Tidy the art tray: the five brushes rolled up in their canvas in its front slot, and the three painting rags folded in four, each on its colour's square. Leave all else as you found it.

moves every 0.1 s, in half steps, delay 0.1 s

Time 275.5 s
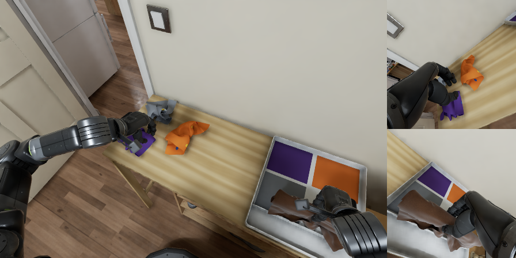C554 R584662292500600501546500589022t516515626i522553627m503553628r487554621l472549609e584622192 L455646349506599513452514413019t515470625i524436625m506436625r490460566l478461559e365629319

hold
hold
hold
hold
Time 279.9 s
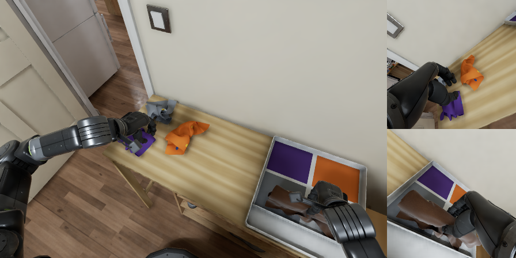C554 R584669297500600501546499589022t516515626i522553627m503553628r487554621l472549609e583626197 L455646349506599512452514413019t515470625i524436625m506436625r490460566l478461559e365629319

R483512470
R482510468
R482506468
R483502470
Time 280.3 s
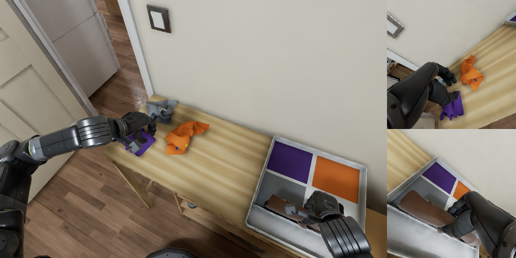C554 R581672291500600501546499589022t516515626i522553627m503553628r487554621l472549609e583625191 L455646349506599512452514413019t515470625i524436625m506436625r490460566l478461559e365629319

R483502470
R485502469
R483502472
R484500474
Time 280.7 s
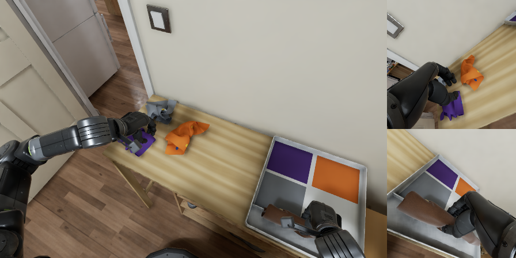C554 R577673284500600501546499589022t516515626i522553627m503553628r487554621l472549609e583622185 L455646349506599513452514413019t515470625i524436625m506436625r490460566l478461559e365629319

R489500481
R493500486
hold
hold
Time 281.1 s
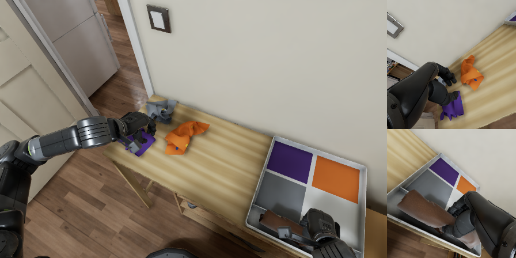C554 R575673280500600501546499589022t516515626i522553627m503553628r487554621l472549609e582620181 L454646349506599513452514413019t515470625i524436625m506436625r490460566l478461559e365629319

hold
hold
hold
hold
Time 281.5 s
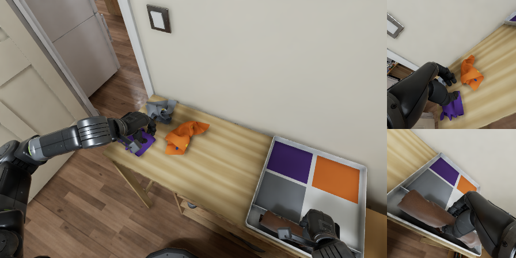C554 R575673280500600501546499589022t516515626i522553627m503553628r487554621l472549609e582620181 L455646349506599513452514413019t515470625i524436625m506436625r490460566l478461559e365629319

hold
hold
hold
hold
